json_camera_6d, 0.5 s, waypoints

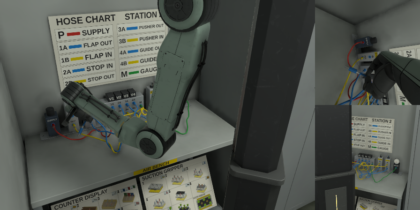R -306 64 1193, 39 53 75, -76 -28 59, 0, tips 21 46 129, 25 63 131, 8 54 76, -13 51 68. Base. Camera 733, 0 -89 -46
{"arm": {"position": [-0.306, 0.064, 1.193], "rotation": [-0.519, 0.803, -0.292, -0.759, -0.276, 0.590], "gripper": 0.000, "thumb": [0.021, 0.046, 0.129], "index": [0.025, 0.063, 0.131], "middle": [0.008, 0.054, 0.076], "ring": [-0.013, 0.051, 0.068]}, "base": [0.000, 0.000, 0.000]}

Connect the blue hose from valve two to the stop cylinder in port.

{"arm": {"position": [-0.326, 0.170, 1.139], "rotation": [-0.658, 0.462, -0.594, -0.747, -0.302, 0.593], "gripper": 0.000, "thumb": [0.027, 0.073, 0.111], "index": [0.031, 0.038, 0.111], "middle": [0.008, 0.053, 0.076], "ring": [-0.013, 0.051, 0.068]}, "base": [0.000, 0.000, 0.000]}
